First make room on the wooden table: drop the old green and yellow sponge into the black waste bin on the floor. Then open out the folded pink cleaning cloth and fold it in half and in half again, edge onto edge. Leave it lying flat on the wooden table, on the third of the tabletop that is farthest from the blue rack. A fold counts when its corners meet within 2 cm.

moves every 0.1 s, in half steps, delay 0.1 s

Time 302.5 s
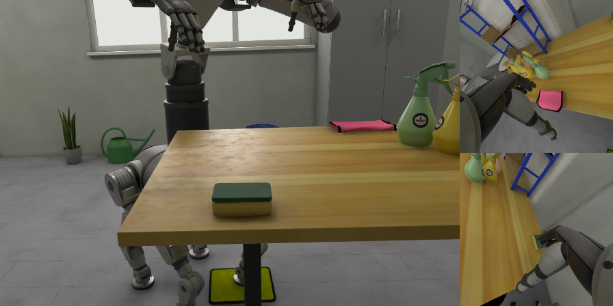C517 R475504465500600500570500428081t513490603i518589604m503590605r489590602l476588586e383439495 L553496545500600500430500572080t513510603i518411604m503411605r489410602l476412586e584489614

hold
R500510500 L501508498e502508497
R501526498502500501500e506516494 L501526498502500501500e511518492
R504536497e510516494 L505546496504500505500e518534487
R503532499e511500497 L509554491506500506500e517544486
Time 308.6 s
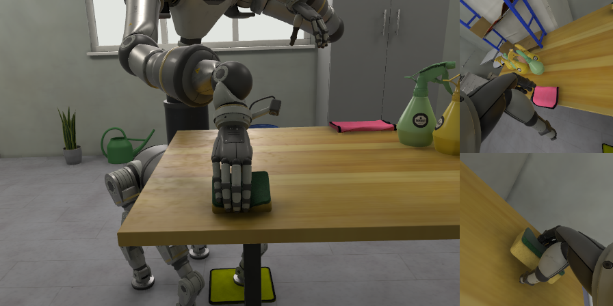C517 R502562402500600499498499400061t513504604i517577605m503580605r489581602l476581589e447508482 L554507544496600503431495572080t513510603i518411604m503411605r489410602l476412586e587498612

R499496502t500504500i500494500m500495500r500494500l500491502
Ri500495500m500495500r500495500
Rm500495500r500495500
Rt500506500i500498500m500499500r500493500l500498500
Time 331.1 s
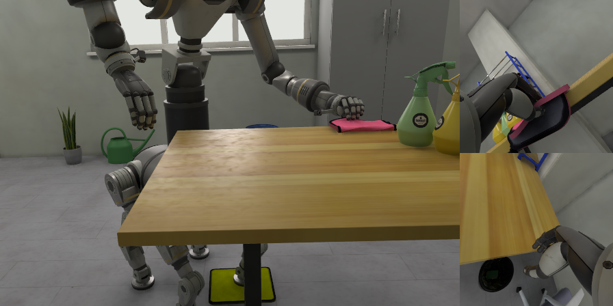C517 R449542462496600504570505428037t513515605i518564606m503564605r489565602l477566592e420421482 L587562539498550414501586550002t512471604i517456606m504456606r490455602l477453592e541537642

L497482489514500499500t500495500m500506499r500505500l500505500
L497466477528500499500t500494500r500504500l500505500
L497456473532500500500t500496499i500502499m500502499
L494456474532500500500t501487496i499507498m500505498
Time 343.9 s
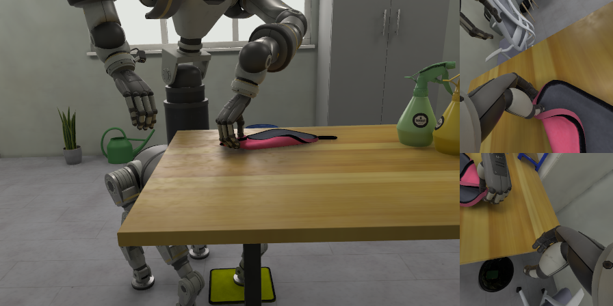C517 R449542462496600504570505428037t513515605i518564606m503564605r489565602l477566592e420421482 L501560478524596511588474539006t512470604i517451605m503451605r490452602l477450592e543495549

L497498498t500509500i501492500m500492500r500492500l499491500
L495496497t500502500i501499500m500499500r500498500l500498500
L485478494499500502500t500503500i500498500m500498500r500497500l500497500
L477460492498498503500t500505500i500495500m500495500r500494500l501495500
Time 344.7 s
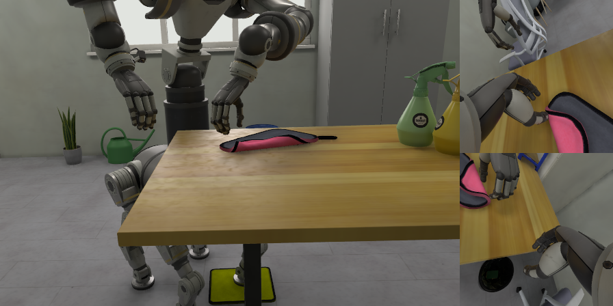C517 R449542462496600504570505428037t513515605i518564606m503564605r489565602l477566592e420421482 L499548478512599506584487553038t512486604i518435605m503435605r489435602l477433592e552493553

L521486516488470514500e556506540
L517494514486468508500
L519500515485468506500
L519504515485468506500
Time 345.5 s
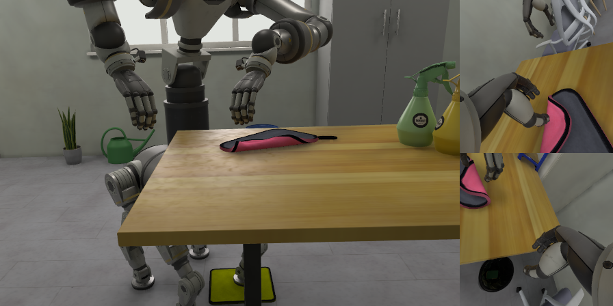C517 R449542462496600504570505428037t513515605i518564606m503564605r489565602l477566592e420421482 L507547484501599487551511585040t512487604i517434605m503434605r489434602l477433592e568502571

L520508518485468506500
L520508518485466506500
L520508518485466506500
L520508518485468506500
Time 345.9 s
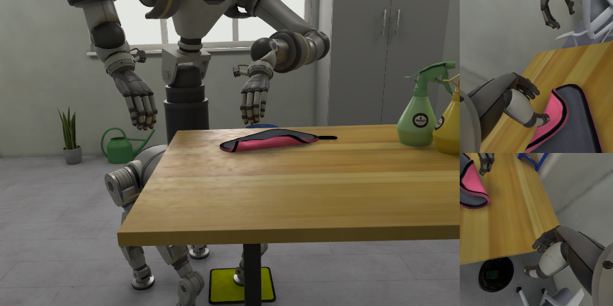C517 R449542462496600504570505428037t513515605i518564606m503564605r489565602l477566592e420421482 L511549488501597476527523593040t512487604i517434605m503434605r489434602l477433592e567513582

L523508517485468506500e486542545
L520508518485468506500
L520506518485468506500
L520506518485468506500
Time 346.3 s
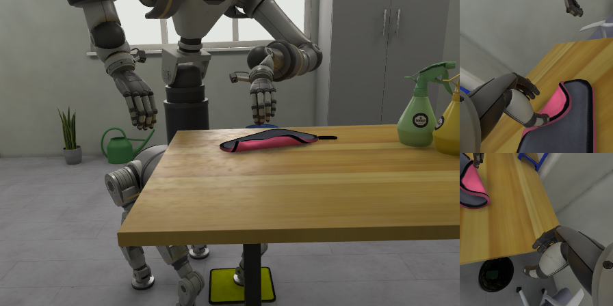C517 R449542462496600504570505428037t513515605i518564606m503564605r489565602l477566592e420421482 L515550491503594467506532594040t512487604i517434605m503434605r489434602l477433592e564520590

L520508518485466506500
L518508517486470504500
L510506510492482502500
L505502503
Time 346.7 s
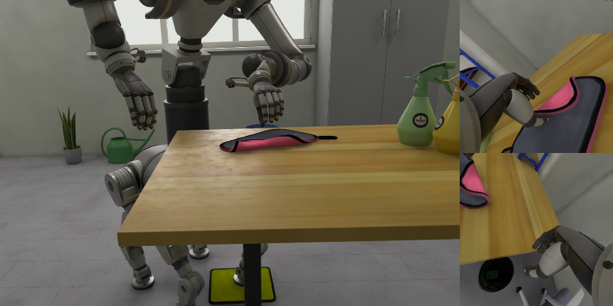C517 R449542462496600504570505428037t513515605i518564606m503564605r489565602l477566592e420421482 L520552495508591459483542589040t512487604i517434605m503434605r489434602l477433592e557530600

hold
hold
L474520493
L455538486e464516482
L466540483e470512483
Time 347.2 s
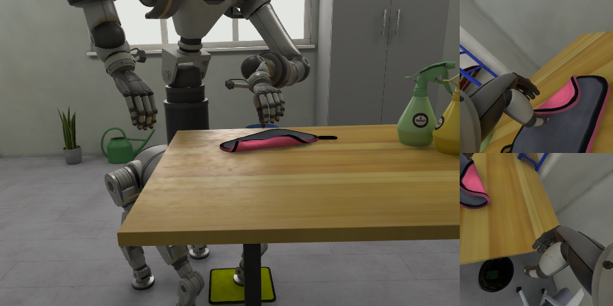C517 R449542462496600504570505428037t513515605i518564606m503564605r489565602l477566592e420421482 L516555494508591459483542589040t512487604i517434605m503434605r489434602l477433592e552532598

L493530480e484504487
L505518475e491500483
L507504472e495496476
L506498469e496492475
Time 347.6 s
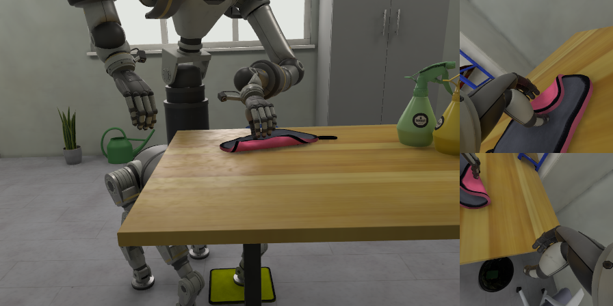C517 R449542462496600504570505428037t513515605i518564606m503564605r489565602l477566592e420421482 L514560489508591459483542589040t512487604i517434605m503434605r489434602l477433592e550532594

L509496468e497492473
L507490467e498490471
L508484465e499488470
L506480464e499486470
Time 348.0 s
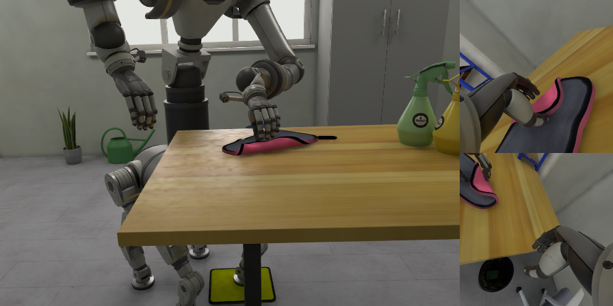C517 R449542462496600504570505428037t513515605i518564606m503564605r489565602l477566592e420421482 L516558482508591459483542589040t512487604i517434605m503434605r489434602l477433592e550530588

L506482464e497486469
L504486459e494484465
L504490452e488482459
L504496447e485482457
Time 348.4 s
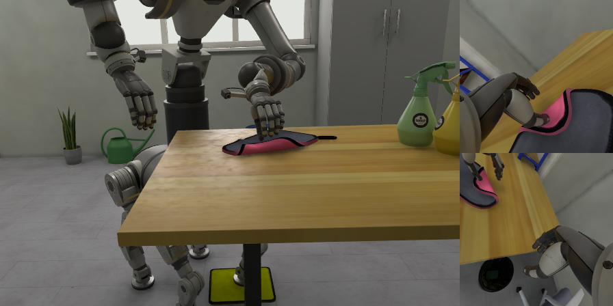C517 R449542462496600504570505428037t513515605i518564606m503564605r489565602l477566592e420421482 L517555474508591459483542589040t512487604i517434605m503434605r489434602l477433592e549527583

L504502447e480482457
L502506446e480482457
L502506446e485474453
L502498451e494464453
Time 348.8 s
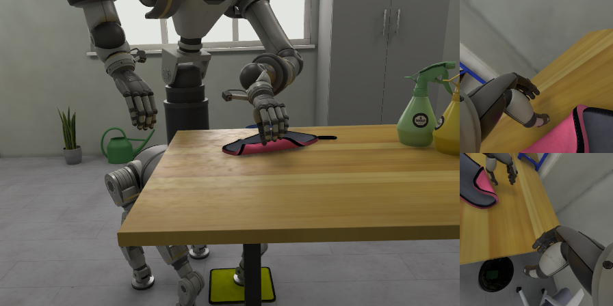C517 R449542462496600504570505428037t513515605i518564606m503564605r489565602l477566592e420421482 L518556461508591459483542589040t512487604i517434605m503434605r489434602l477433592e544521571

L504482461500498500500e505456457
L505466503503494502500e533460482
L508460552510490503500t500499500i500501500m500501500r500501500e553480516
L509474587513486505500e550506542
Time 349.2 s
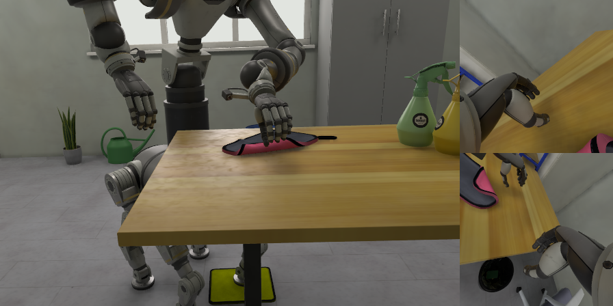C517 R449542462496600504570505428037t513515605i518564606m503564605r489565602l477566592e420421482 L519551458508592461480540589040t512487604i517434605m503434605r489434602l477432592e550514567

L507494602515482506500e539522554
L507504607517480507500e531526559
L509504608517482507500l500501500e527524558
L510504609517482507500e524522559
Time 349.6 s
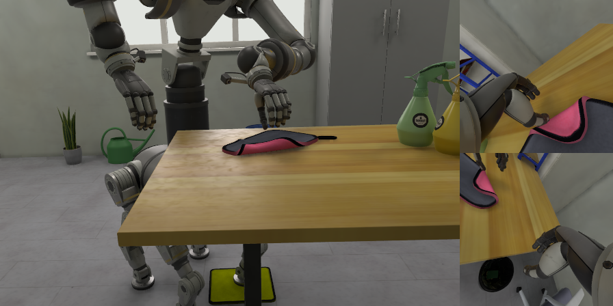C517 R449542462496600504570505428037t513515605i518564606m503564605r489565602l477566592e420421482 L520549480508596472467529590039t512486604i517435605m503435605r489434602l477433592e558519579

L510504609517482507500t500499500i500501500r500501500e521520557
L509504608518482505500e518518558
L509504608518480505500m500501500e514516558
L509504608517480507500e513516560
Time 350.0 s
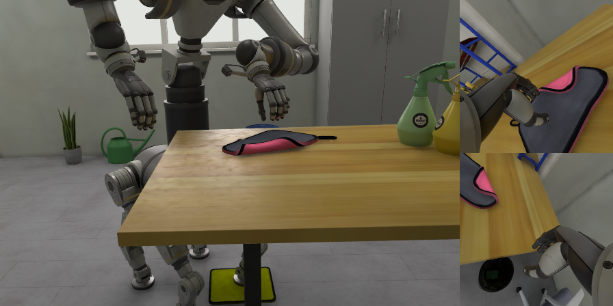C517 R449542462496600504570505428037t513515605i518564606m503564605r489565602l477566592e420421482 L522550501507598483455518588038t512486604i517436605m503435605r490435602l477433592e561522589

L510504602515482506500e512514557
L506504563510488503500
L501502523
L500500504503500499500
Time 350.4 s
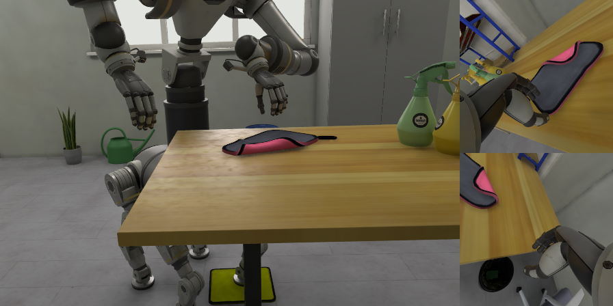C517 R449542462496600504570505428037t513515605i518564606m503564605r489565602l477566592e420421482 L524550521504600493444508583037t513486604i517436605m503436605r490435602l477433592e564525600

hold
hold
R520502504496490491500t500498500i500501500m500501500r500501500l500501500 L502524485500492500500
R541504509494478483500t500495500i500505500m500505500r500504500l500504500 L502546471500484500500
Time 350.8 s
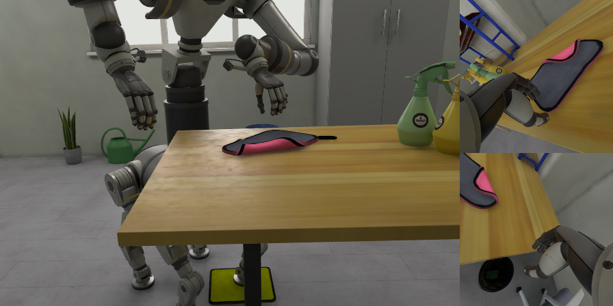C517 R450542462497600503570505429037t513515605i518564606m503564605r489565602l477567592e418422482 L524551521504600494444507582037t513486604i517436605m503436605r490435602l477433592e562525599

R547506510493474480500t500492500i500508500m500508500r500508500l500508500 L500554470500484500500
R547506510493474480500t500491500i500509500m500509500r500509500l500509499 L503546479500488500500
R549506511494474478500l500505499 L501536489500492500500
R549506511494472478500 L500526496e496502500
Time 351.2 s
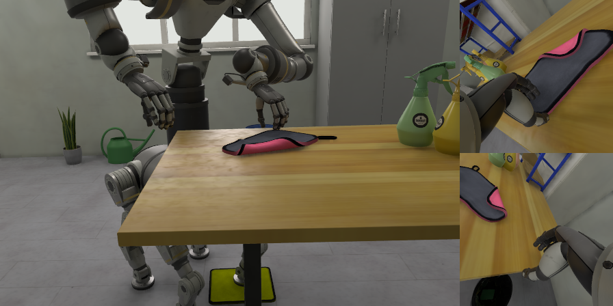C517 R461544464512599499582490444054t513506605i518573606m503573606r489573602l477576591e408431482 L525562515505600495435507576037t513486604i517436605m503436605r490435602l477433592e557529598

R550506509494472478500 L498514499
R550508509495474481500 L502510501
R550508509495474481500e462566502
R550506509494474478500e469568506 Lt502500501
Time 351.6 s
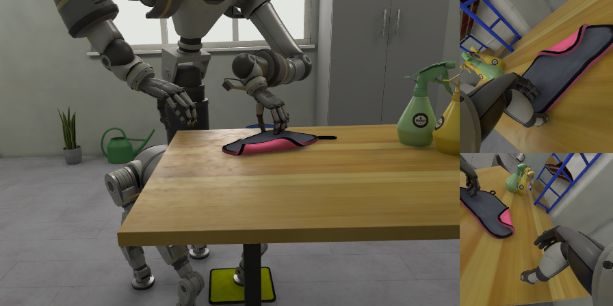C517 R472545467527596498589474463057t513504605i518574606m503575605r489575602l477575592e399444483 L524563515505600495435507575037t511486604i517436605m503436605r490435602l477433592e557528597

R550506509494474478500e480564503
R549506507493474480500e505548491
R547506506493474480500
R548506508493472480500 Lt502499500m501500500
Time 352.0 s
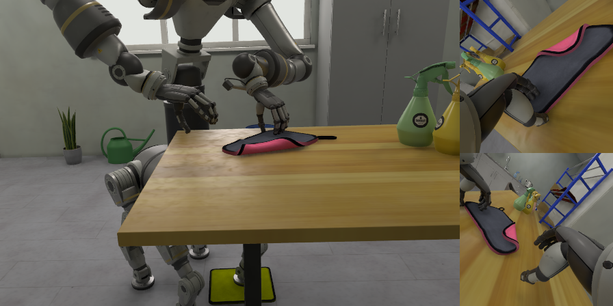C517 R483546468542591500589459482058t513504605i518574606m503575605r489575602l477574592e399455481 L525563515504600495435507575037t512486605i517436605m503436605r490435602l477433592e557528597

R550508509493472480500 Lt503499500
R551508508494474478500
R548508508494474478500
R548512508493476480500 L500510500m499500500
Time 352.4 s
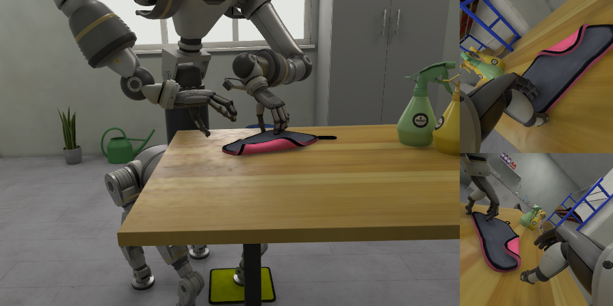C517 R494547471555583506583445502058t513504605i518574606m503575605r489575602l477574592e414458473 L524563515504600495435506575037t512486604i517436605m504436605r490435602l477433592e558529597

R544522508496484486500
R536530509498492495500
R534536510e551526490
R530536508e573516488 Lm500499500
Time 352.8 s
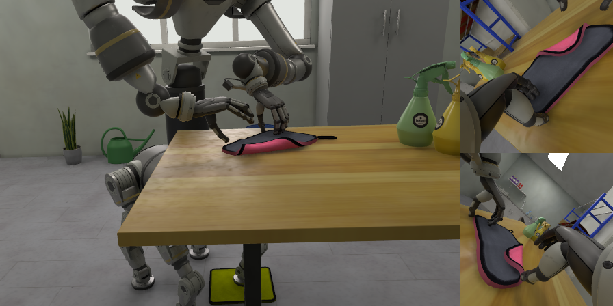C517 R502551473561579510578439512058t513504605i518574606m503575605r489575602l477574592e424463470 L524563515504600495435506575037t512486604i517436605m503436605r490435602l477433592e557529597

R518524505e559504492 Lt504499500
hold
Lt504498501
R499500497
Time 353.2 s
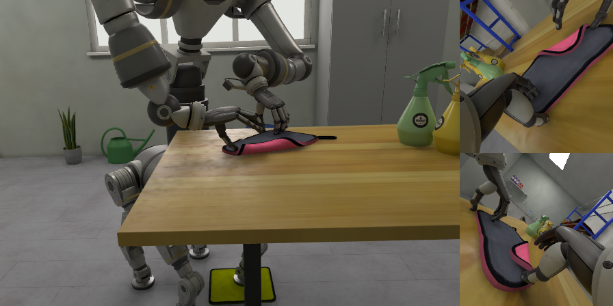C517 R506556474561579509578439512058t513504605i518574606m503575605r489575602l477574592e434465469 L524563515505600495435507575037t512486604i517436605m503436605r490435602l477433592e557528597

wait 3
Lt505499500
hold
hold
R511500504
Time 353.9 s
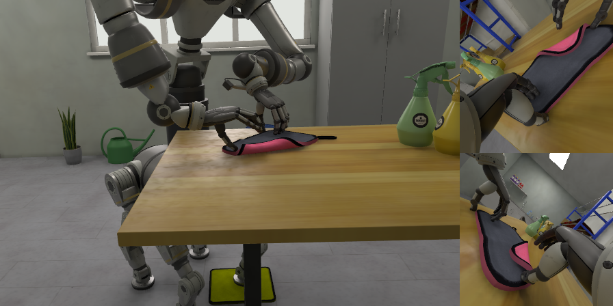C517 R506556474561579509578439512058t513504605i518574606m503575605r489575602l477574592e434465469 L524563515504600495435506575037t512486605i517436605m503435605r490435602l477433592e557528597

R526500507e524498497
R532500509e536498497
R532500509e533498498
R529498509e528498499 Lm500501500
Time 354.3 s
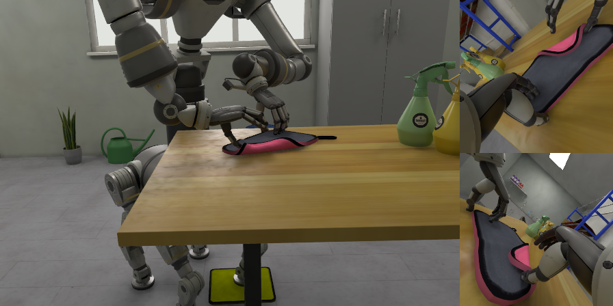C517 R511556475560579509578439513058t513504605i518574606m503575605r489575602l477574592e439464468 L525563515504600495435506575037t512486605i517436605m503435605r490435602l477433592e557528597

R529496509e525498500 Lt505498500
R527490506e518494501
R523484504
R521480500
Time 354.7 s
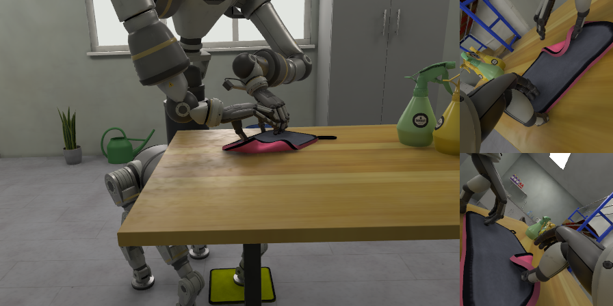C517 R517555477561579510578439513058t513504605i518574606m503575605r489575602l477574592e444463468 L525563515504600495435506575037t512486604i517436605m503436605r490435602l477433592e557528597

R520478497
R519484483499506502500 Lt506498500
R517494466500514504500
R514500458500516504500 Lm501499500
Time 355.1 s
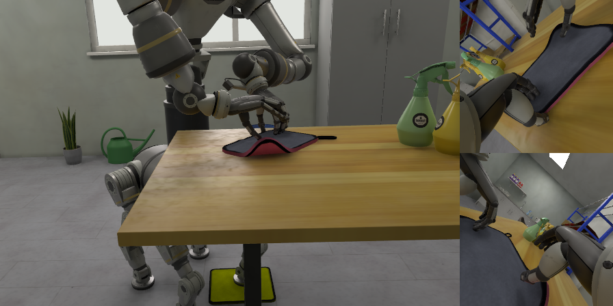C517 R521551475560580507579440510058t513504605i518574606m503575605r489575602l477574592e444460468 L525563515504600495435507575037t512486604i517436605m503436605r490435602l477433592e557528597

R513502457500516504500
R509506455500514504500
R507510451500514504500
R504512447500514504500
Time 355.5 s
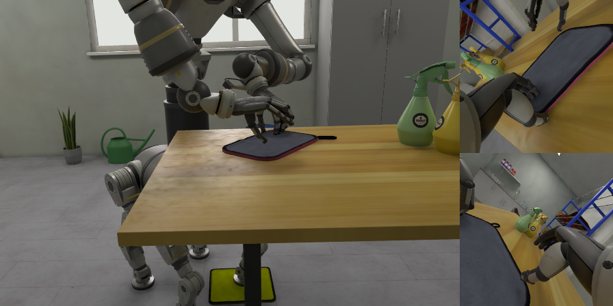C517 R524551465558582501582442501058t513504605i518574606m503575605r489575602l477574592e445461468 L525563515505600495435507575037t512486604i517436605m504435605r490435602l477433592e557528597

R502512446500512504500
R500508450500512504500 Lm499500501
R496496454500512504500e503492499
R480458470e477460501
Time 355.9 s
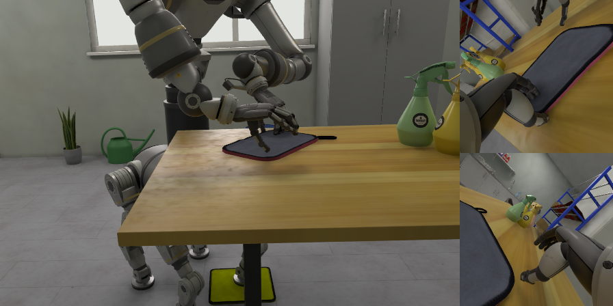C517 R524553454555584495583445493058t513504605i518574606m503575605r489575602l477574592e446461468 L525563515504600495435506575037t512486604i517436605m504436605r490435602l477433592e557528597

R470426488e451438502 Lt506498501
R478444499e461454504
R493484501
Lm500500499
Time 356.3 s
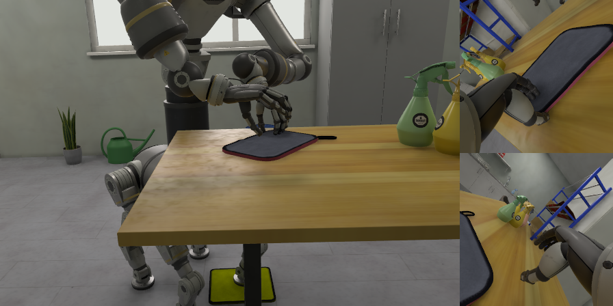C517 R519542452554584494584446492058t513504605i518574606m503575605r489575602l477574592e439452469 L525563515505600495435507575036t514485605i517436605m503436606r490435602l477433592e557528597

R503500499 Lt504498500
hold
R497500498 Lt504499500
R487502495501502503500
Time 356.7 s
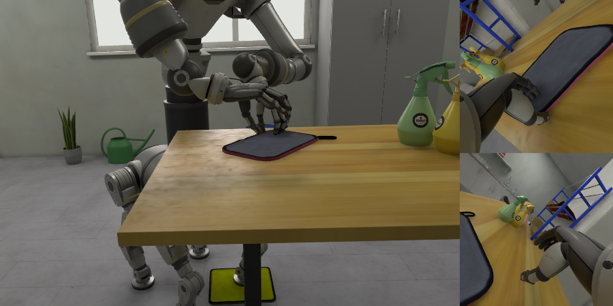C517 R519542452554584494584446492058t513504605i518574606m503575605r489575602l477574592e439452469 L525563515504600495435506575036t513485605i517436605m503436605r490435602l477433592e557528597

R474500493502502508500
R462500490502502513500e470484504
R450500488503504515500e458482506 Lt503499500
R436502487505506519500e449478510
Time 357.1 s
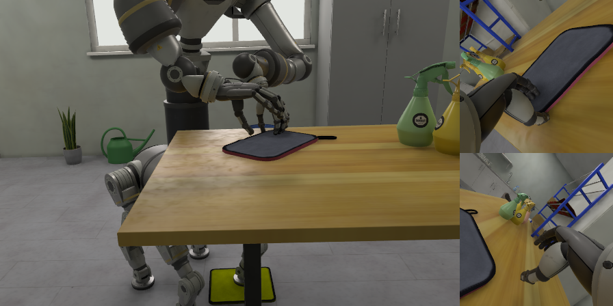C517 R514542450549587494586450490058t513504605i518574606m503575605r489575602l477574592e435450469 L525563515504600495435506575037t513485605i517436605m503436605r490435602l477433592e557528597

R426502489505508524500e442476514
R417504493507510524500e433480518
R410508501507512524500e428484522
R407512508509514525500e426490525
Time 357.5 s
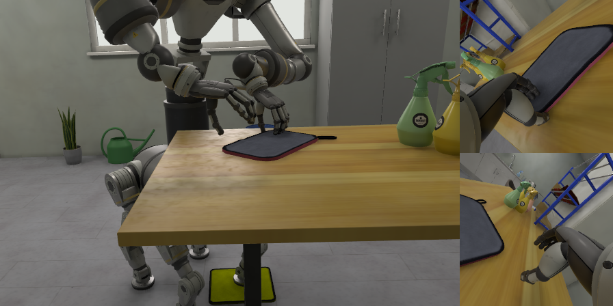C517 R498542448535594495592465483058t513504605i518574606m503575605r489575602l477574592e422446472 L524563515504600495435506575036t513485604i517436605m503436605r490435602l477433592e557528597

R411516517510514526500e422498530 Lt503499500
R417522525511516525500e420510533
R428524535512516523500e423520535
R441528545512516520500e431532533 Lt502499500
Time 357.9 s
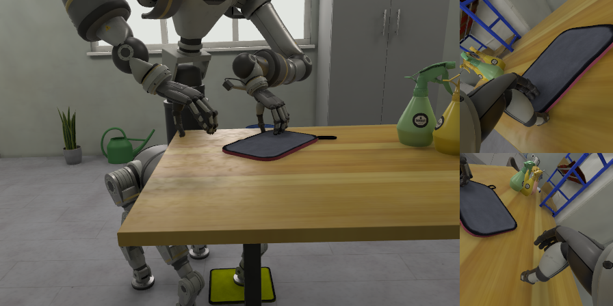C517 R478546452516599499594484471058t513504605i518574606m503575605r489575602l477574592e405446479 L525563515504600495435506575037t513486604i517436605m503436605r490435602l477433592e557528597

R459532548510516519500e437544531
R477532554509514517500e444556531
R496530557507512513500
R513524555504510509500
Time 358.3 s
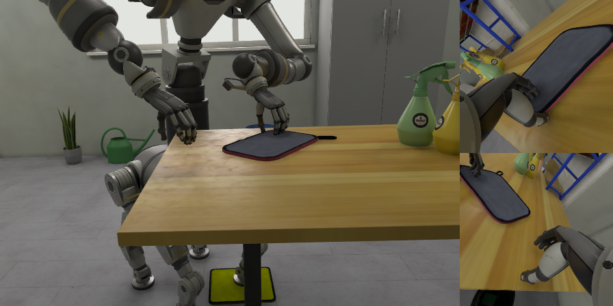C517 R468552463503600506591500459058t513504605i518574606m503575605r489575602l477574592e391455486 L524563515504600495435507575037t513485604i517436605m503436605r490435602l477433592e557528597

R530518553502510505500e480572519
R543512549498508503500e493576517 Lt502500501i500500501m500500501
R553502545497506501500e504574509
R562494541494506499500e514572503 Lm501501501
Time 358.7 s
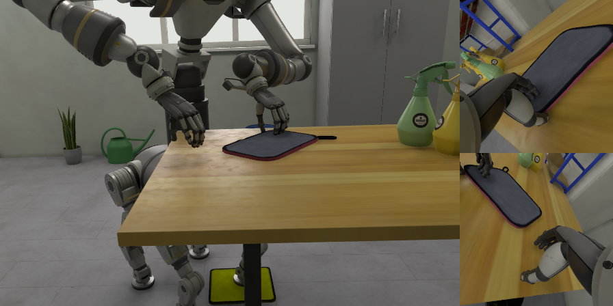C517 R472556475498600507588505452058t513504605i518574606m503575605r489575602l477574592e386470491 L524563515504600495435507575037t513485604i517436605m503436605r490435602l477433592e557528597

R559490538493506496500e521564500
R559482530493504496500e524556497
R554480526492504493500e525546496 Lm500500499
R548478520492504493500e526538494 Li501500499
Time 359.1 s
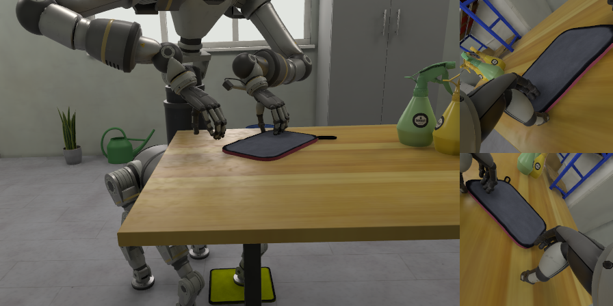C517 R487553483501600502586500448058t513504605i518574606m503575605r489575602l477574592e391487491 L525563515505600495435507575036t513485605i517436606m504436606r490435602l477433592e557528597

R539480517494502494500e524530495
R532484513496502495500e519522495
R523488508496502495500e515516497 Lt501500500
R513492505e508508498 Li499500500
